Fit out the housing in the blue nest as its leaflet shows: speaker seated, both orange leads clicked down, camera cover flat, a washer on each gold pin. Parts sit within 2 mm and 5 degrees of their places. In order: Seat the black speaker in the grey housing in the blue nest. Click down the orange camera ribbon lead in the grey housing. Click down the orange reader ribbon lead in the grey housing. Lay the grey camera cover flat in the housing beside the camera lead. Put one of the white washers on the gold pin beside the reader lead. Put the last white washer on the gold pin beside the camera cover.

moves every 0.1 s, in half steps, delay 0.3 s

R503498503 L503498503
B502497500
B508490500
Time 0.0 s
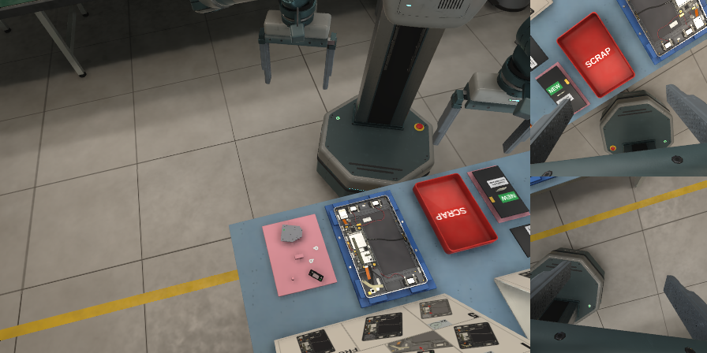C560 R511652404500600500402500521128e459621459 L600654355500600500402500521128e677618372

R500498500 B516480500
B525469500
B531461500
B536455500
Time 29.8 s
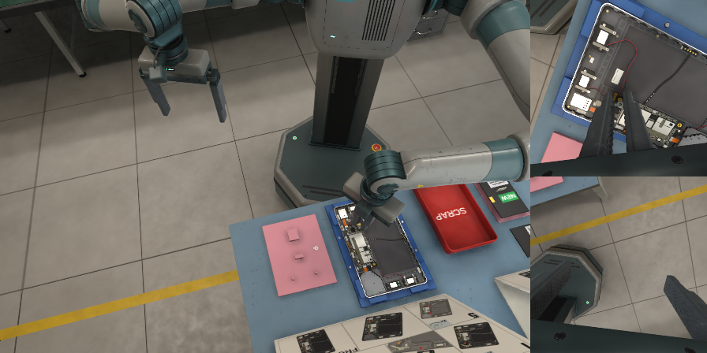C560 R450651382500600500402500521128e398616440 L549713335500600500570500429013e633635345

L501502501500502500500
L501504501
L501506501
hold
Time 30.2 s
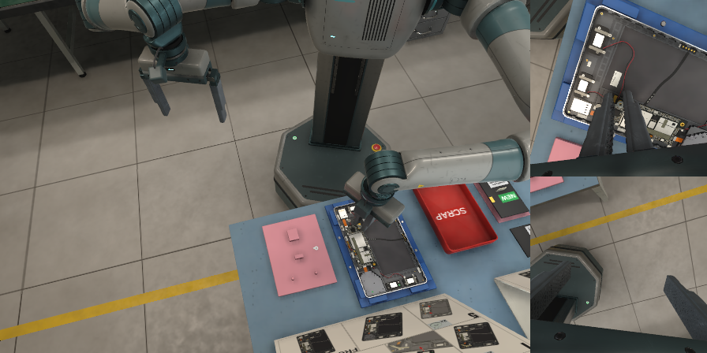C560 R450651382500600500402500521128e398616440 L550713335500600500568500427013e634635345

hold
hold
L501498501500500500515
L501498501500500500504
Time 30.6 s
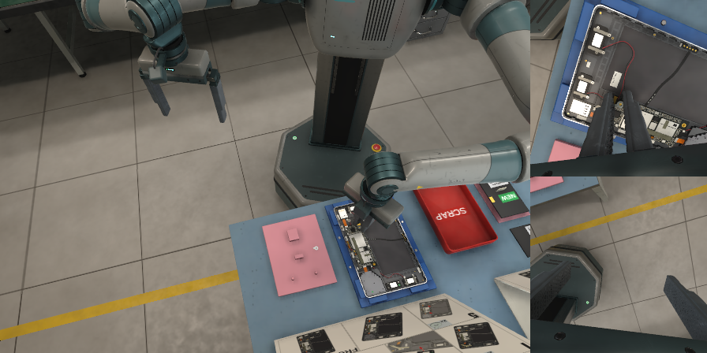C560 R450651382500600500402500521128e398616440 L550714335500600500567500426013e634636345

hold
hold
hold
L503486500
L499470499500496500500
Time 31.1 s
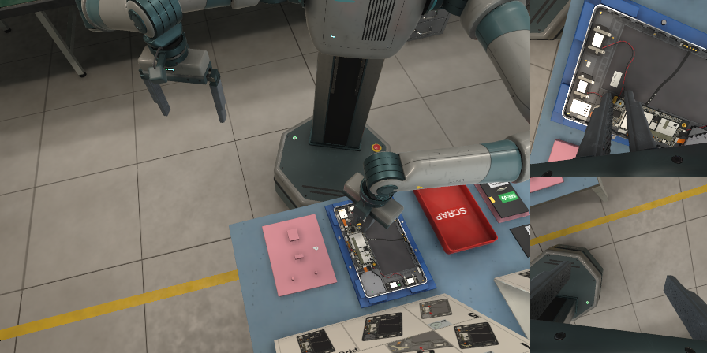C560 R450651382500600500402500521128e398616440 L550714335500600500567500426017e633636345

L474454489500478500500
L442448474500456500500
L409458458500432500500
L390478445500418500500
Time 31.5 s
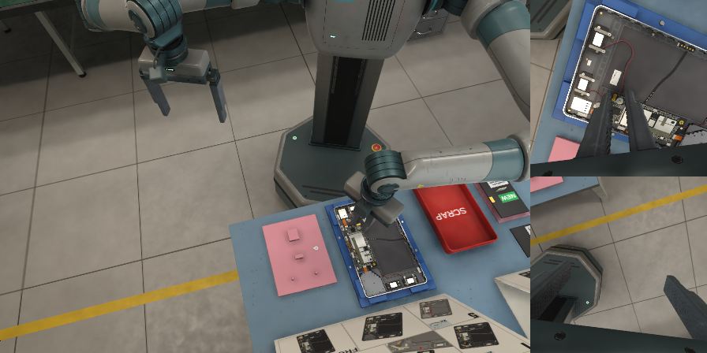C560 R450651382500600500402500521128e398616440 L549711335500600500569500427017e634635345

L383506444499412501500e372508501
L390528448499416501500e372516507
L420542461499438501500e402524510
L450544477499462501500e437530510
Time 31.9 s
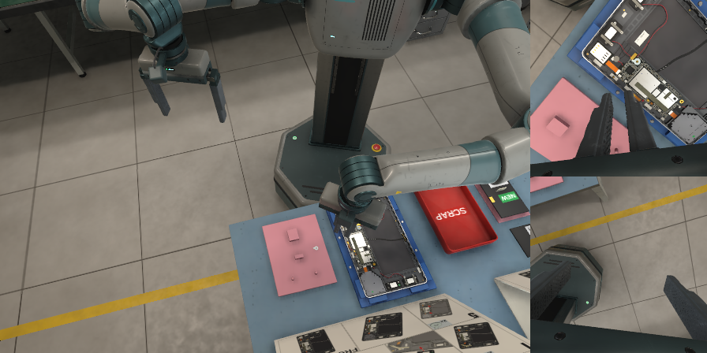C560 R450651382500600500402500521128e398616440 L533705327500600501592500460017e619632343

L481530490496482501500
hold
L501504501
hold
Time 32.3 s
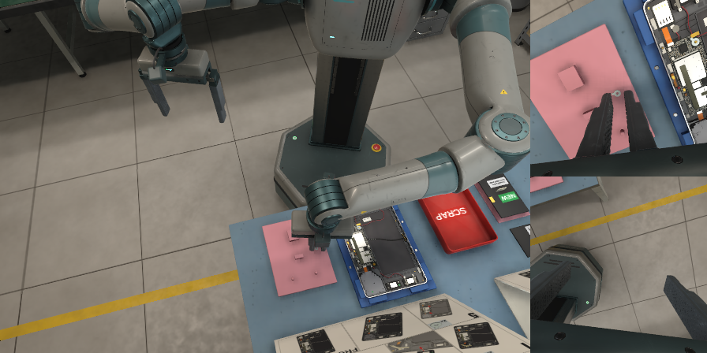C560 R450651382500600500402500521128e398616440 L519713320500600501600500496017e600636345

hold
L503508500500502500500
L503516500501504501500
L503520500
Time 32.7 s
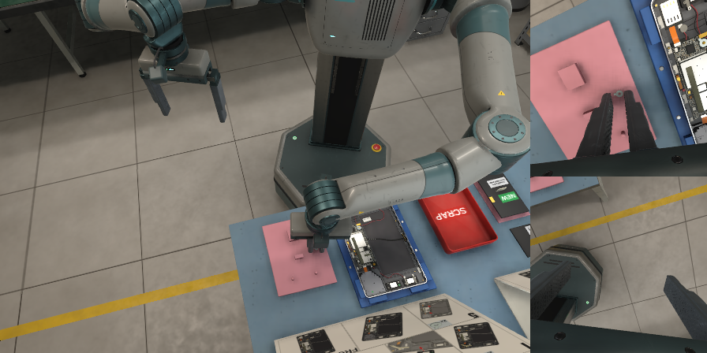C560 R450651382500600500402500521128e398616440 L519713320500600500600500497017e601636345

L503516500500504500500
L503510500
hold
hold
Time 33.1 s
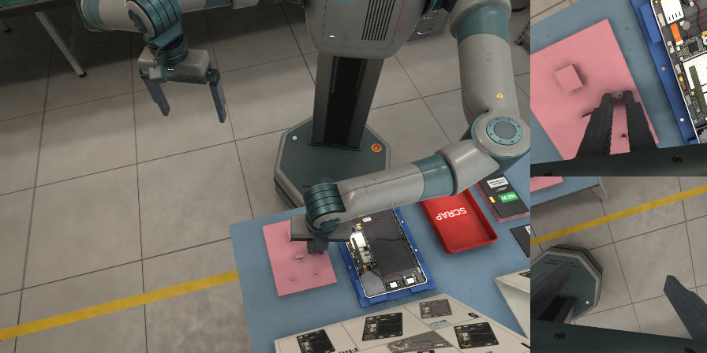C560 R450651382500600500402500521128e398616440 L519716320500600500600500495017e601638345

hold
L503504503500500500497
hold
hold
L503504503500500500497
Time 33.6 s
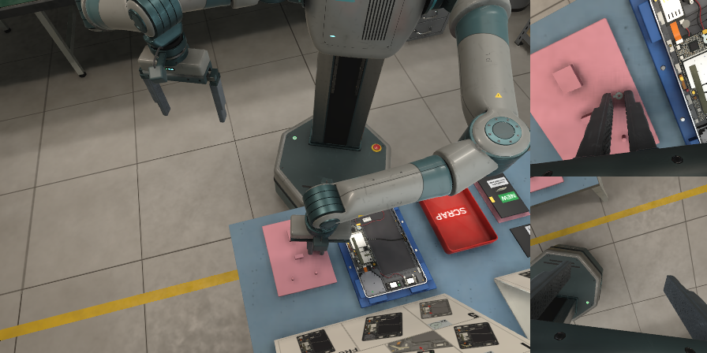C560 R450651382500600500402500521128e398616440 L519717320500600500600500494017e600638345

hold
hold
hold
hold
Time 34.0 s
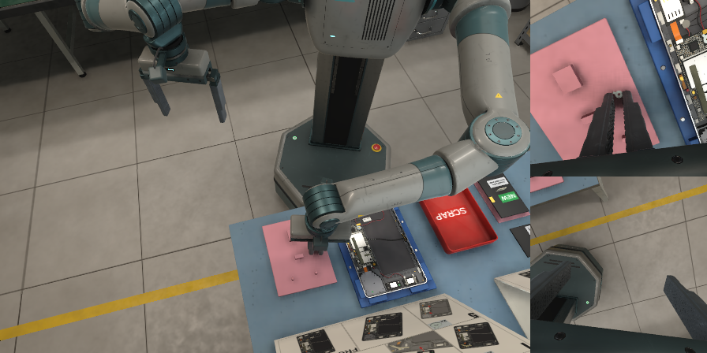C560 R450651382500600500402500521128e398616440 L519717320500600500600500494013e600638345

L503504503500500500505
hold
hold
hold
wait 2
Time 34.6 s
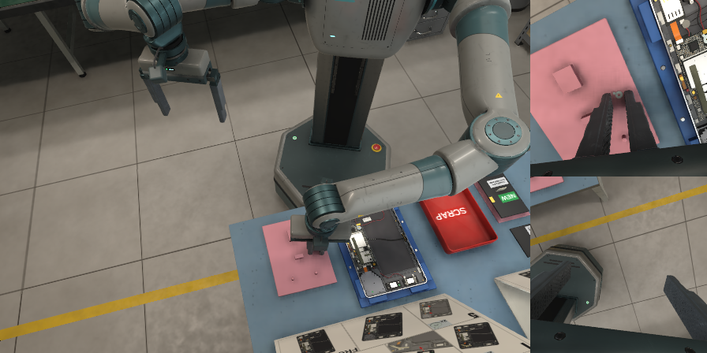C560 R450651382500600500402500521128e398616440 L519717320500600500600500494018e600638345

L503498503
L503494503
hold
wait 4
L501484501500498500500
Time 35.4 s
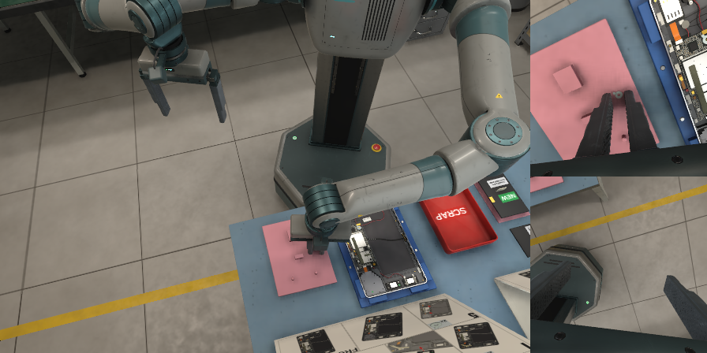C560 R450651382500600500402500521128e398616440 L519716320500600500600500494018e600638345

L501472501500502500500
L500470503500528500500
L501480504500558500500
L500496506501572501500
L500506506501568501500
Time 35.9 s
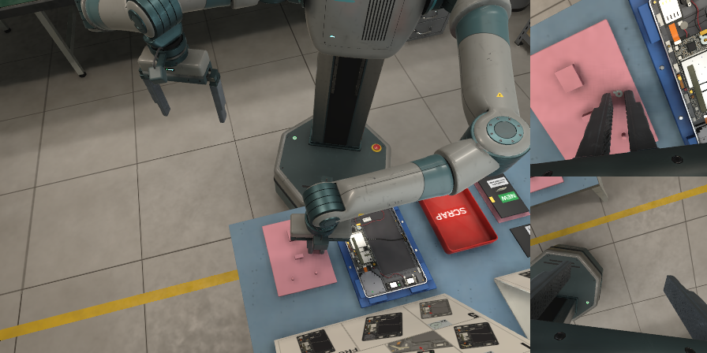C560 R450651382500600500402500521128e398616440 L519714320500600500600500494018e600637345

L500508503500544500500
L501504501499522501500
hold
hold
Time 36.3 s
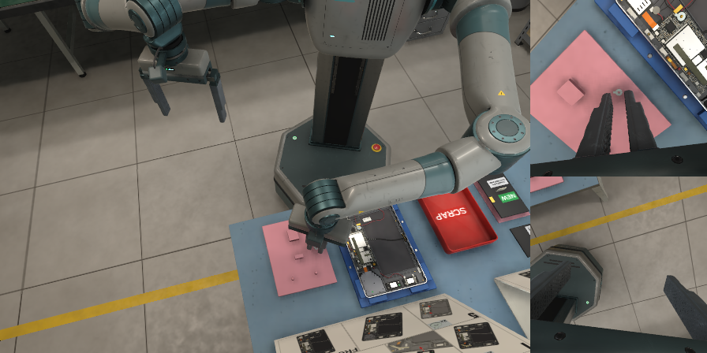C560 R450651382500600500402500521128e398616440 L519713321500600501591500459018e600637345

hold
L501506501500498500500
L501514501501496499500e486504502
L503520503
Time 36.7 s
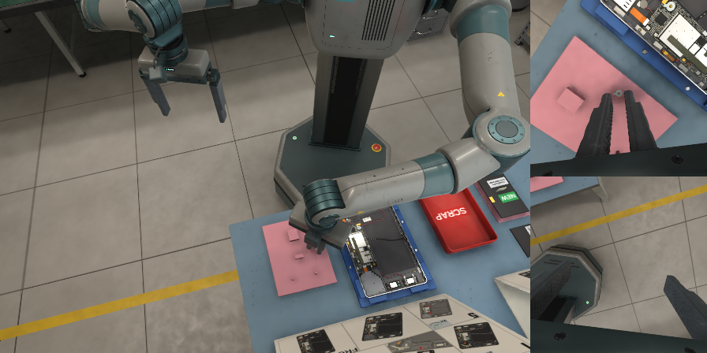C560 R450651382500600500402500521128e398616440 L519714321500600500587500450018e601637345

L503516503
L503510503
hold
hold
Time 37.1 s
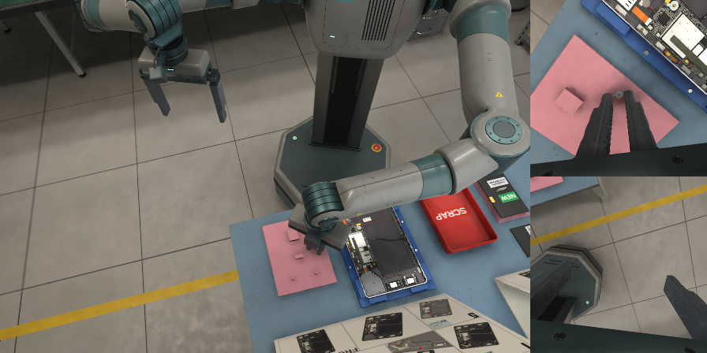C560 R450651382500600500402500521128e398616440 L519716321500600501587500451018e600637345

hold
L503502500500500500497
L503502500500500500496
hold
L501504501500500500497
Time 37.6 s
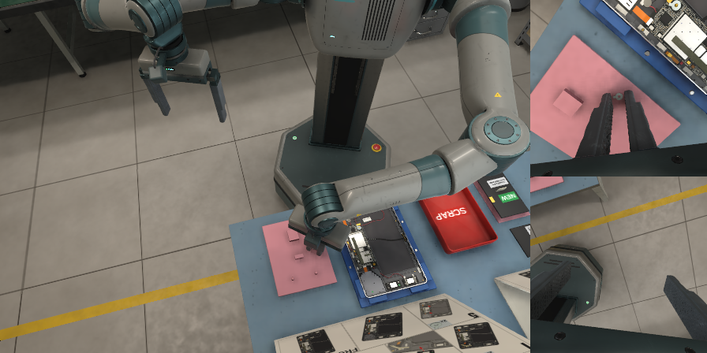C560 R450651382500600500402500521128e398616440 L519717321500600501587500451017e600638345

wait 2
L501488501500500500496
L506474500500494500509
L523458496500462500500
L545454490500426500500
L560462484500398500500e553484493
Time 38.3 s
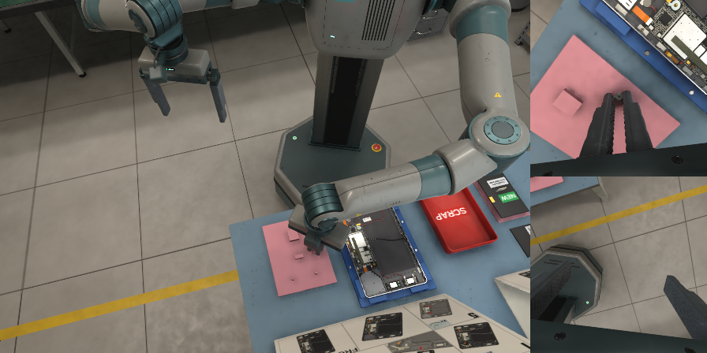C560 R450651382500600500402500521128e398616440 L519716321500600501587500451012e600638345

L566474481500386500509e553484493
L568482480500382500509
L568488483500382500500
L569490481501382499509
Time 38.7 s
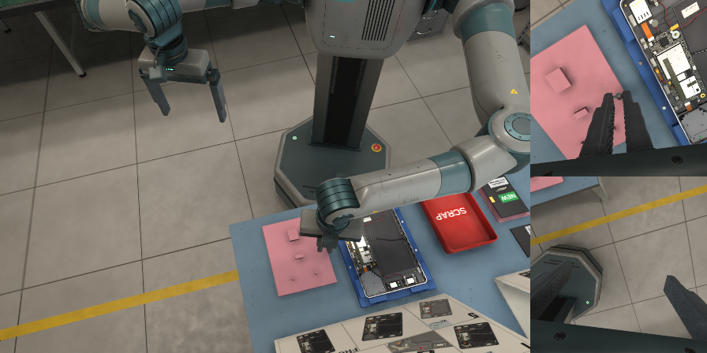C560 R450651382500600500402500521128e398616440 L526709318500600500600500494013e606635344

L569494481501382499500
L569500481501382499500e549502501
L568502480499380499500
L568508480499380499500
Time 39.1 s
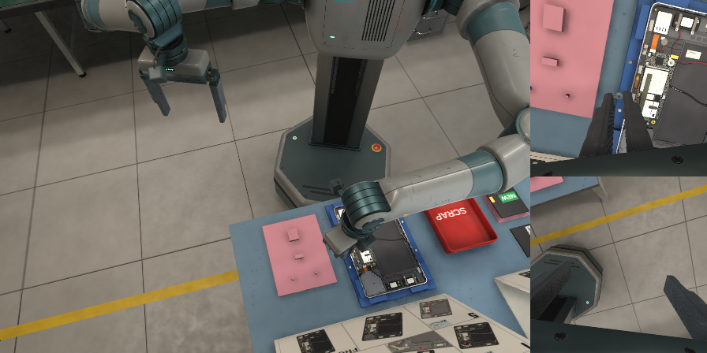C560 R450651382500600500402500521128e398616440 L538707315500600500579500562013e617633343

L565514483500386500500
L555524486500406500500
L540528491500432500500
L523522496500462500500
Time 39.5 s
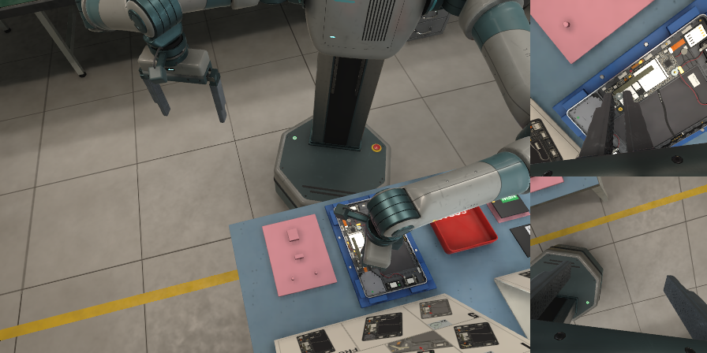C560 R450651382500600500402500521128e398616440 L549708311500600500517500598013e627634344

hold
hold
hold
L501504501
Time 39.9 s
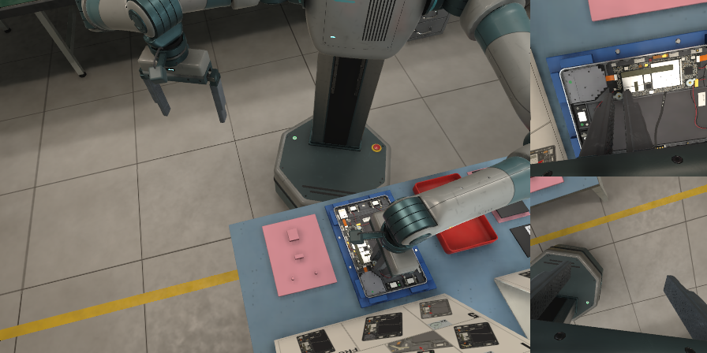C560 R450651382500600500402500521128e398616441 L556713309500600500478500598013e633637345

L501508501499500499500
L503510503
L503506503
hold
hold
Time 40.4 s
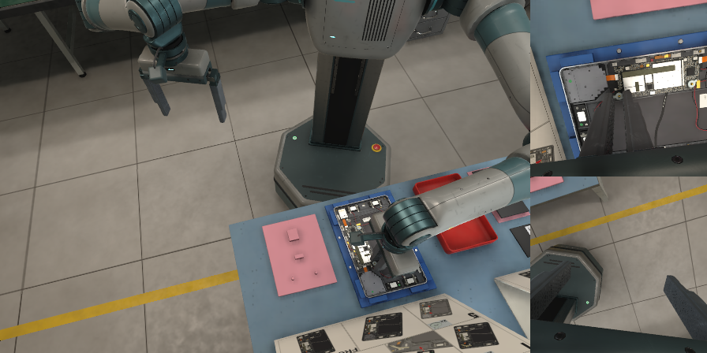C560 R450651382500600500402500521128e398616441 L556714309500600500478500598013e633638345

L501498501501498501514
L501498501501498501504
hold
L503500500
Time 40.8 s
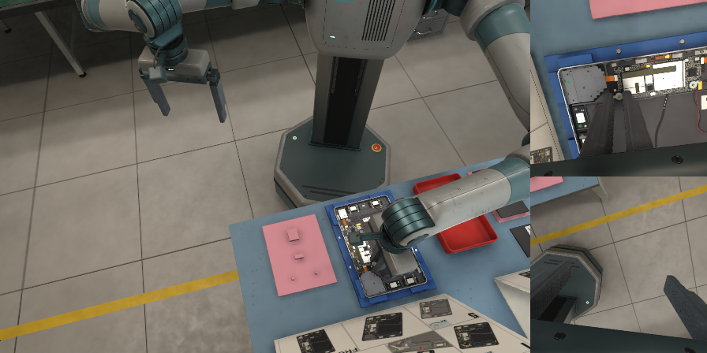C560 R450651382500600500402500521128e398616440 L556714310501600500478500598013e633639345

L503498500
L501490501
L501478501e499484499
L501458501e501476499
L503444503e504468499
L503440503e497470497
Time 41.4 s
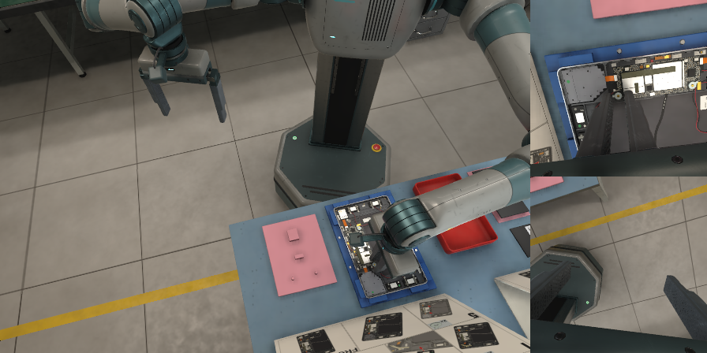C560 R450651382500600500402500521128e398616440 L556714309500600500477500597017e633639345

L501448501e499474499
L501468501e500484500
L501484501
hold
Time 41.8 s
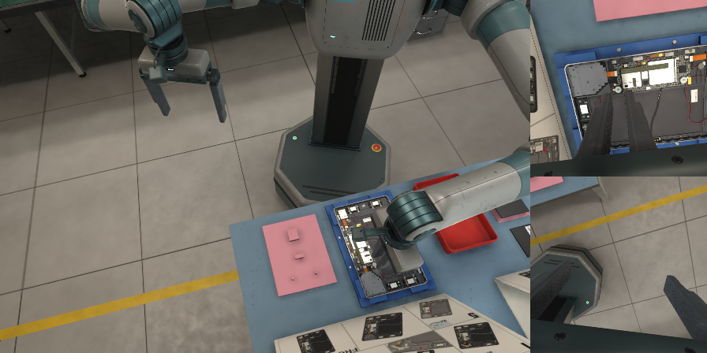C560 R450651382500600500402500521128e398616441 L556706310500600500477500597017e634633345

hold
hold
L500504503505532506497
L498512504511562512500
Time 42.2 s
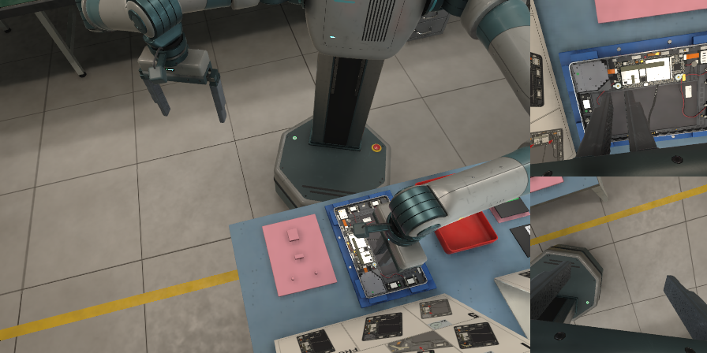C560 R450651382500600500402500521128e398616440 L556702310500600500477500597017e634631345

L497518505515584516500
L497520505513588518500
L495520507513588521500
L495522507511588522500e487526501
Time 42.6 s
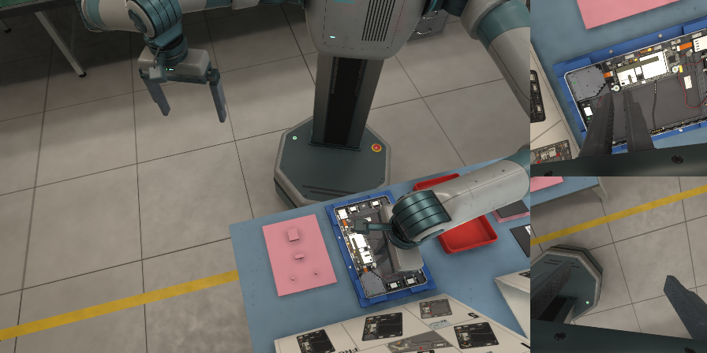C560 R450651382500600500402500521128e398616440 L555703310497600505499495600014e634632345

L495520507510588526500e487526501
L495522507508586527500e486528502
L497524505505576527500e486532502
L498524504503562524500
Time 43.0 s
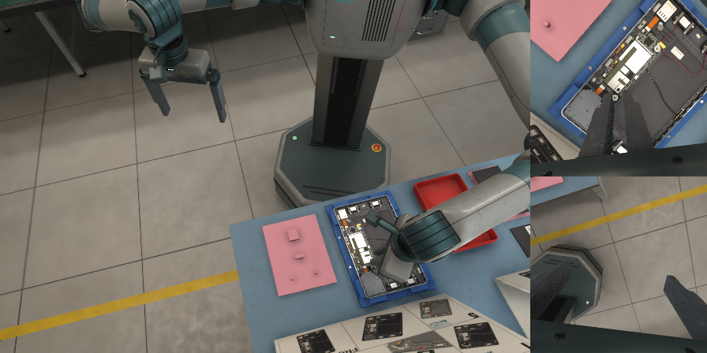C560 R450651382500600500402500521128e398616440 L554708311489598518557491581014e633638345

L500518503502540517500
hold
hold
hold
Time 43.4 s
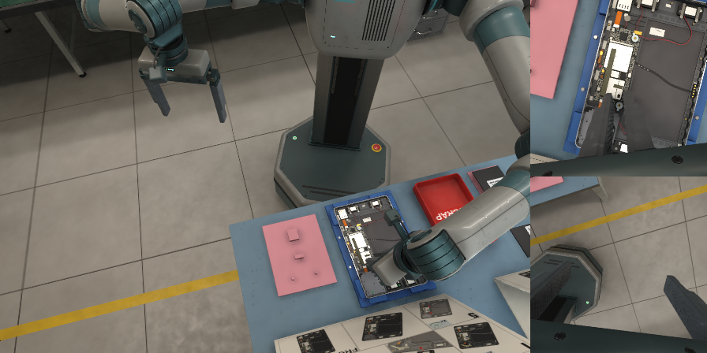C560 R450651382500600500402500521128e398616441 L553712311484595526585500552014e632643346

hold
L503502503499500499500
L503506503
L503508503499500499500
L501508501
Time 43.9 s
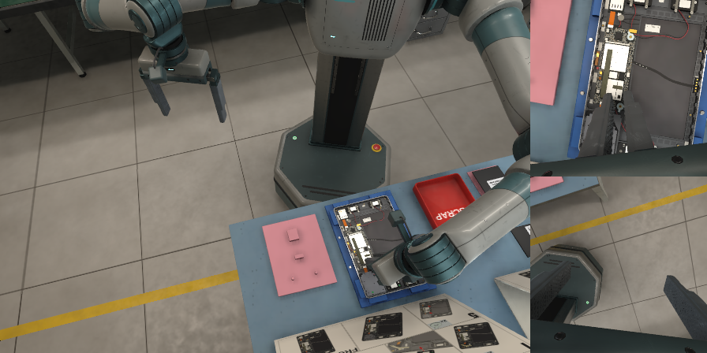C560 R450651382500600500402500521128e398616441 L553713311484595527587501550014e632644346

hold
hold
hold
L503498503500500500497
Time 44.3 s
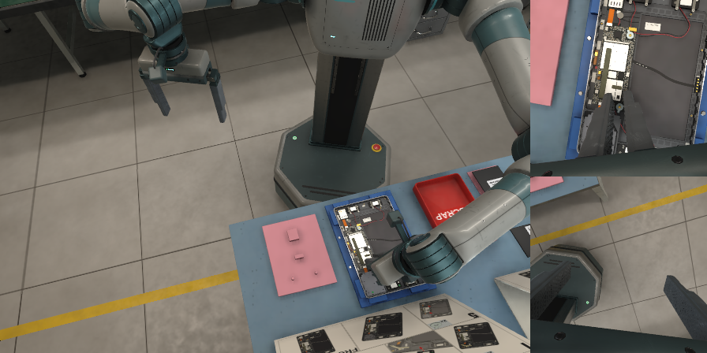C560 R450651382500600500402500521128e398616441 L553714311485595526587500550014e631644346

hold
L503500503500500500497
hold
L503498500500494500500
L500498500500484500500
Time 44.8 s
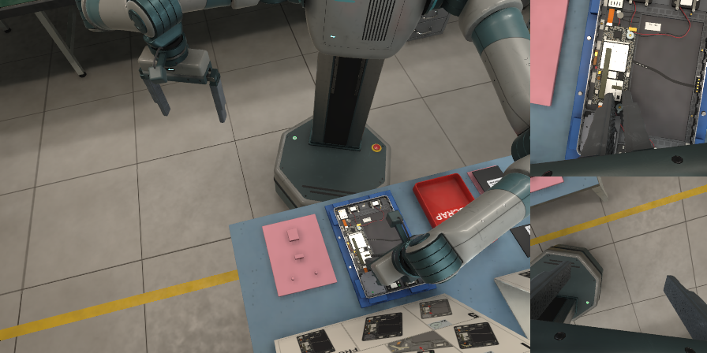C560 R450651382500600500402500521128e398616441 L553714312485595526587500550011e631644346

L500498500500480500500
hold
L504498502500494500504
hold
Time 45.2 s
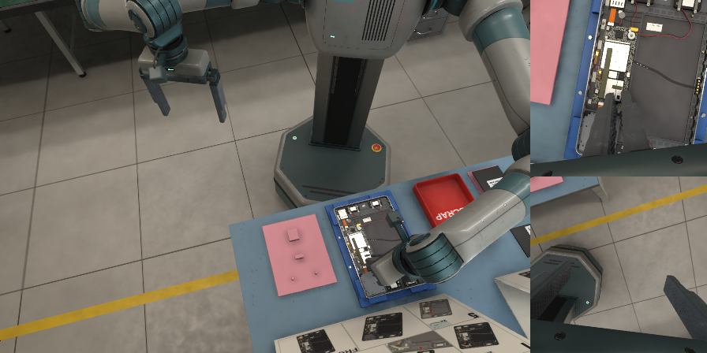C560 R450651382500600500402500521128e398616441 L553714311484595526585500553009e632645346

L501498501500500500497
hold
hold
L501498501500500500497
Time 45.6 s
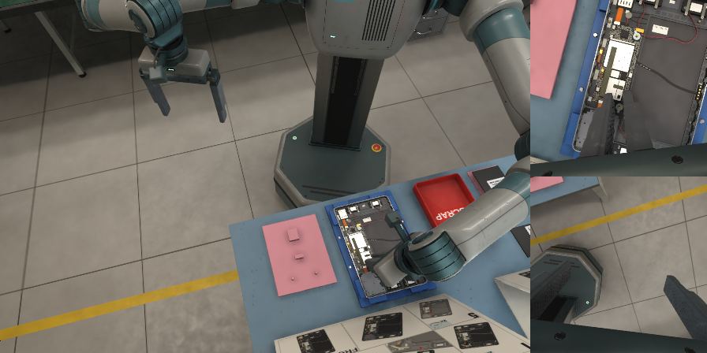C560 R450651382500600500402500521128e398616441 L553714311482595525581500558013e633645346

hold
hold
L503498503500500500507
hold
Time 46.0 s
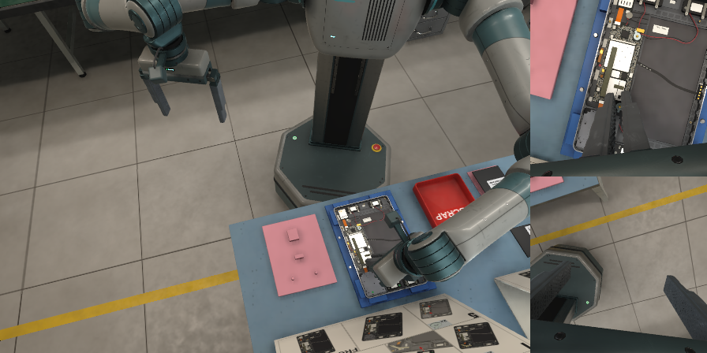C560 R450651382500600500402500521128e398616441 L553714311483595525581500558009e633645346

hold
hold
L503496500
L503492500
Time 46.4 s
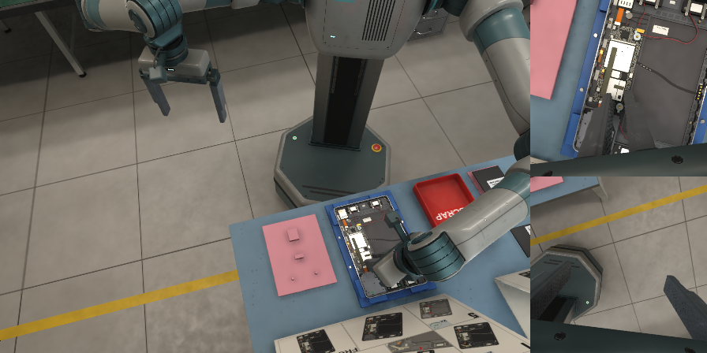C560 R450651382500600500402500521128e398616441 L553714311483595525581499558016e633645346

L503484500
L503478503
L503474503484500491500
L504474502458500471500
L503478500447500464500e482440489
L501484501460500474500e482456492
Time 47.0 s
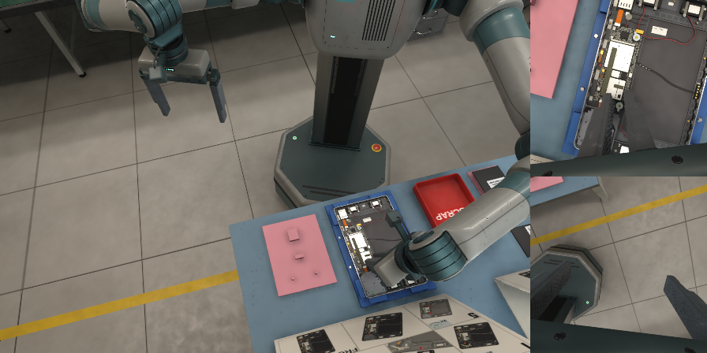C560 R450651382500600500402500521128e398616441 L553712311483595525581500558016e634643346

hold
hold
hold
hold
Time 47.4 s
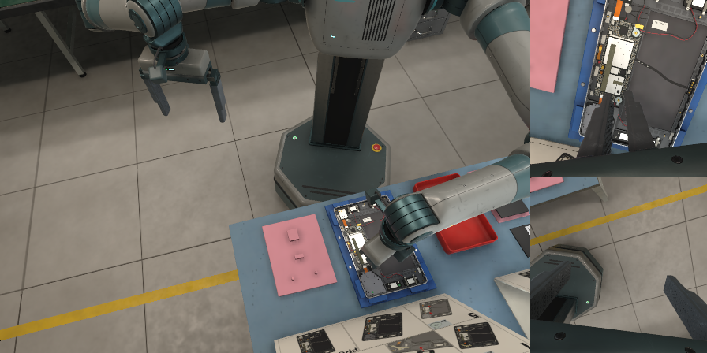C560 R450651382500600500402500521128e398616441 L553709311499600501581500558016e632635345

hold
hold
hold
hold
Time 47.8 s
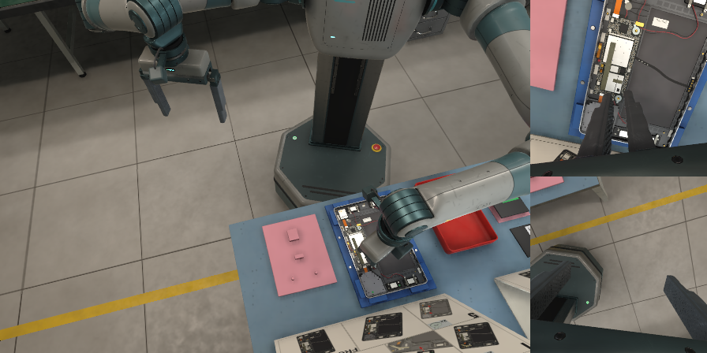C560 R450651382500600500402500521128e398616440 L554709311500600499581500558016e632635345

L505466514503502500540
L508434530503502500540
L514402555501500501540
L517398576500500500512
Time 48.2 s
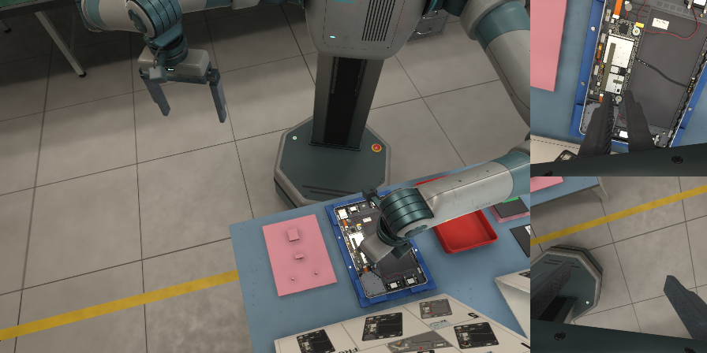C560 R450651382500600500402500521128e398616440 L554708311500600499581500558016e632635345

L521410581
L518430572
L513460547
hold
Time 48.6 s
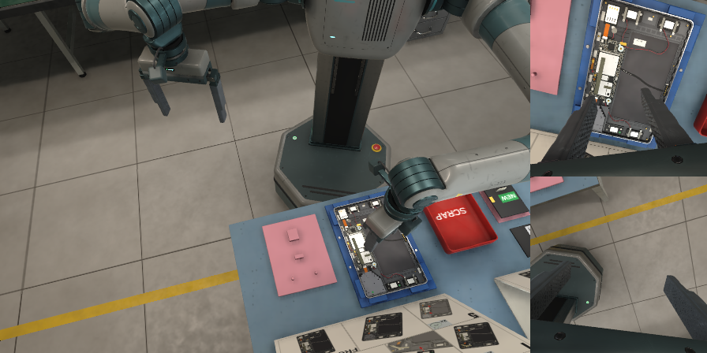C560 R450651382500600500402500521128e398616440 L556693321500600500582500558061e637629345

hold
L501498501
hold
hold
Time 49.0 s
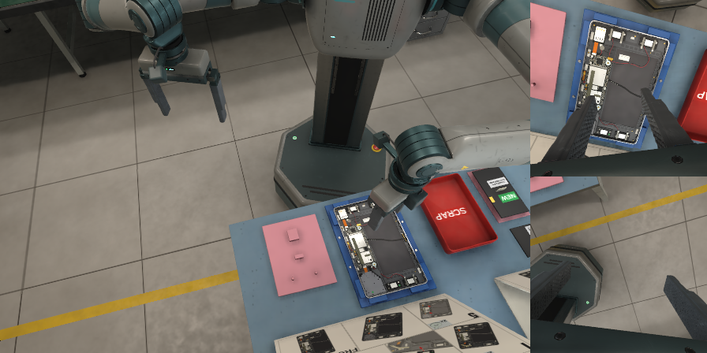C560 R450651382500600500402500521128e398616440 L557686328500600500582500558061e640624346

hold
hold
hold
hold
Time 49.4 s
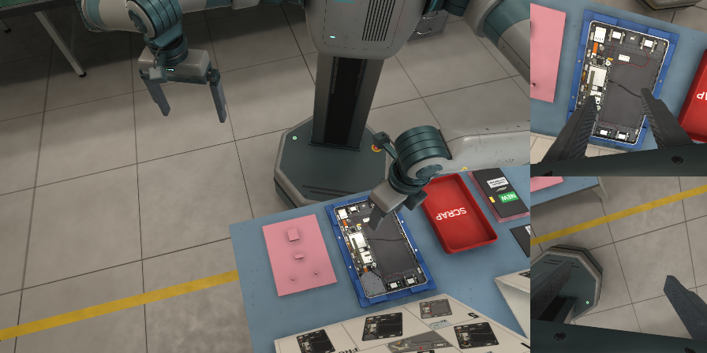C560 R450651382500600500402500521128e398616440 L557686328500600500582500558061e640624346

hold
hold
hold
hold
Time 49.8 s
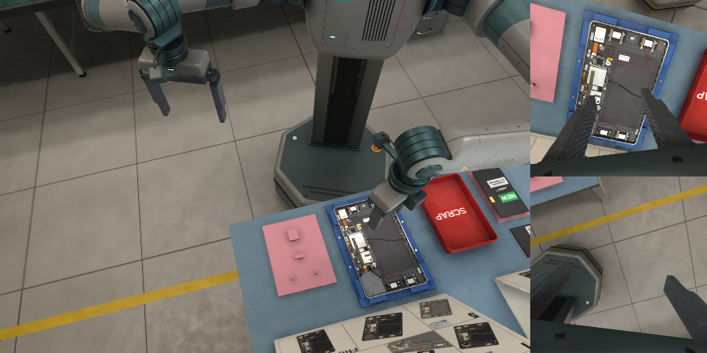C560 R450651382500600500402500521128e398616440 L557686328500600500582499558061e640624346

done
